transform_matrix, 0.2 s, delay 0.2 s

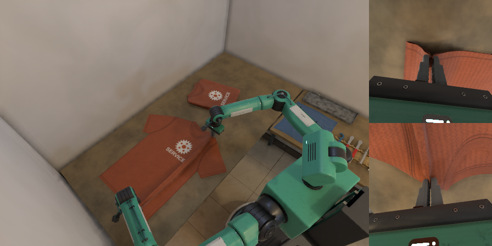R 618 21 68, 2 1 -100, 98 22 3, 4. L 478 643 67, 2 0 -100, 98 21 2, 7. Base. Camera 10 610 1242, 53 -33 -78, -56 -83 -3
right matrix: -0.218 0.976 0.025 0.618 0.976 0.217 0.008 0.021 0.002 0.026 -1.000 0.068; gripper: 0.004
left matrix: -0.215 0.976 0.022 0.478 0.977 0.215 0.002 0.643 -0.003 0.022 -1.000 0.067; gripper: 0.007
base: 0.000 0.000 0.000

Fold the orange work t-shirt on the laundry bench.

right matrix: -0.218 0.974 0.068 0.638 0.976 0.217 0.017 0.025 0.002 0.070 -0.998 0.100; gripper: 0.002
left matrix: -0.215 0.975 0.061 0.497 0.977 0.214 0.015 0.648 0.001 0.063 -0.998 0.100
